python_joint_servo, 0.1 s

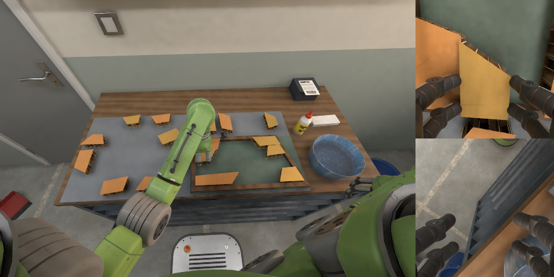R joints 66 -35 96 53 116 153 9, 229 -528 109, 0 0 -100, 75 66 0, 64, tips 18 -40 147, 18 40 147, -18 40 147, -18 -40 146. L joints -28 -17 80 47 56 -142 87, 448 1 70, 0 0 -100, -100 -7 0, 52, tips 18 34 147, 18 -34 146, -18 -35 146, -18 35 146. Torso joints 750. Base. Head -3 56. Camera 102 -5 704, 56 -2 -83, -5 -100 0
right.servo_j([1.152, -0.604, 1.671, 0.930, 2.028, 2.662, 0.154])
right.gripper.move(0.064)
right.move_thumb(0.018, -0.040, 0.147)
right.move_index(0.018, 0.040, 0.147)
right.move_middle(-0.018, 0.040, 0.147)
right.move_ring(-0.018, -0.040, 0.146)
left.servo_j([-0.489, -0.296, 1.398, 0.818, 0.973, -2.483, 1.527])
left.gripper.move(0.052)
left.move_thumb(0.018, 0.034, 0.147)
left.move_index(0.018, -0.034, 0.146)
left.move_middle(-0.018, -0.035, 0.146)
left.move_ring(-0.018, 0.035, 0.146)
torso.move(0.750)
base.move(0.000, 0.000, 0.000)
head.move(-0.046, 0.980)

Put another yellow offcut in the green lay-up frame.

right.servo_j([1.150, -0.602, 1.670, 0.929, 2.027, 2.663, 0.155])
right.move_index(0.018, 0.039, 0.147)
right.move_middle(-0.018, 0.039, 0.147)
left.servo_j([-0.488, -0.293, 1.392, 0.819, 0.968, -2.478, 1.522])
left.gripper.move(0.056)
left.move_thumb(0.018, 0.036, 0.147)
left.move_index(0.018, -0.036, 0.146)
left.move_middle(-0.018, -0.037, 0.146)
left.move_ring(-0.018, 0.036, 0.147)
